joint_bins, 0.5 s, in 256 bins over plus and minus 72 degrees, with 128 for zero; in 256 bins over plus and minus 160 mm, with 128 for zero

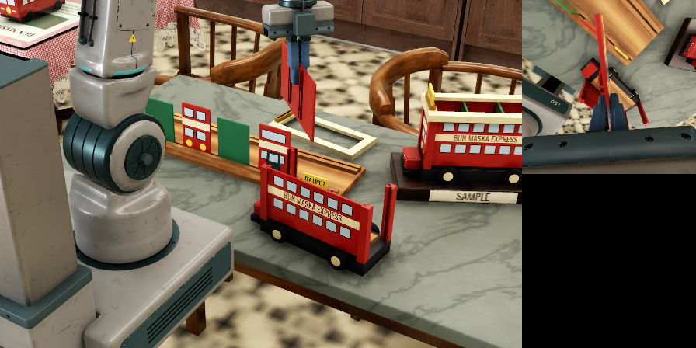R joints 10 5 -3 118 -9 62 -52, 414 -106 250, -12 -12 -99, 71 -71 0, 3. Torso joints 505. Base. Camera -647 -651 774, 74 43 -52, 51 -86 1

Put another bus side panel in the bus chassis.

145 123 116 139 124 108 44 1 128 128 128 128
